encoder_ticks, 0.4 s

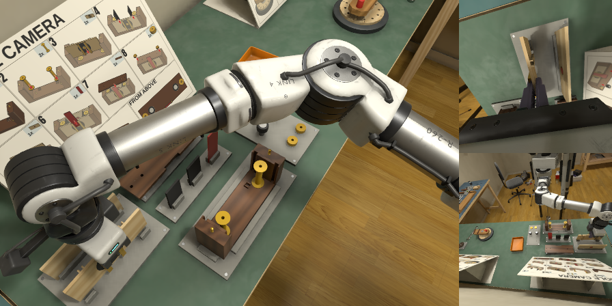R joints -13 103 -93 73 -77 91 -24, 632 472 75, 0 0 -100, 94 34 0, 4. Torso joints 555. Camera 381 416 636, 43 -31 -85, -58 -81 1
1895,3219,986,2878,1176,3080,1775,4,555

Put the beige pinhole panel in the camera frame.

1885,3264,1016,2839,1207,3132,1756,0,555
